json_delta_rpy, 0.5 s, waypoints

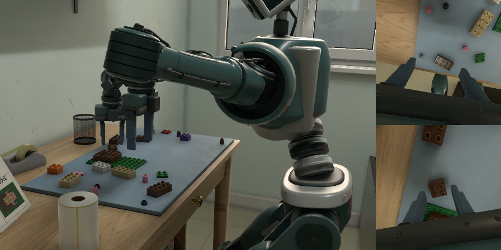R 562 -76 50, 0 0 -100, -83 -56 0, 48. L 321 214 156, 0 0 -100, 0 -100 0, 84. Base. Camera -134 1160 449, 32 -92 -23, -94 -34 4

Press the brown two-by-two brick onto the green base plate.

{"right": {"position": {"x": 0.6, "y": -0.8, "z": -18.0}, "rotation": {"roll": -0.2, "pitch": 0.1, "yaw": 0.6}}, "left": {"position": {"x": 0.0, "y": 0.4, "z": 0.0}}, "base": {"forward": -0.1, "left": 0.0, "turn_left": 0.0}}
